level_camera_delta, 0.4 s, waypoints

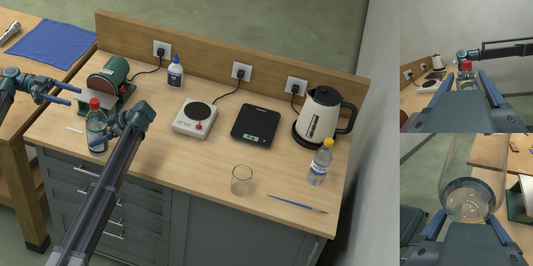R -277 1293 1250, -73 67 13, 18 0 98, 75. L -351 1134 1279, 94 0 -33, -33 1 -94, 60. Camera 1397, 5 71 71, 100 -8 0

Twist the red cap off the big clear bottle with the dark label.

R516500482500478500490 L572500465500506500500
